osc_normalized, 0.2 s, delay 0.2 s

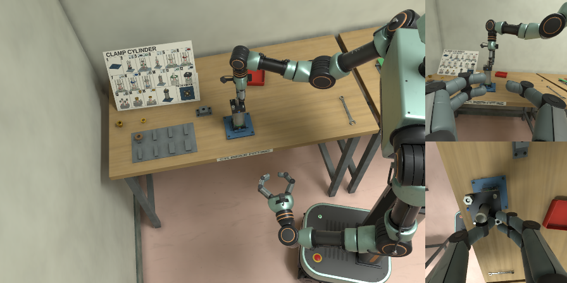R 604 -277 1044, 0 0 -100, 27 -96 0, 1, tips 0 -10 145, 12 8 147, -12 9 147. L 422 94 1080, 37 -92 11, -93 -37 0, 29, tips 0 24 129, 12 -23 131, -12 -23 131. Base. Camera 395 754 2317, 19 -52 -84, -97 -21 -9

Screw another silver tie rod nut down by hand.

[0.000, 0.000, 0.000, 0.000, 0.000, 0.000, 0.89, 0.000, -0.017, 0.003, 0.000, 0.017, 0.001, 0.000, 0.016, 0.001, 0.000, 0.000, 0.000, 0.000, 0.000, 0.000, 0.54, 0.000, 0.000, 0.000, 0.000, 0.000, 0.000, 0.000, 0.000, 0.000, 0.000, 0.000, 0.000]
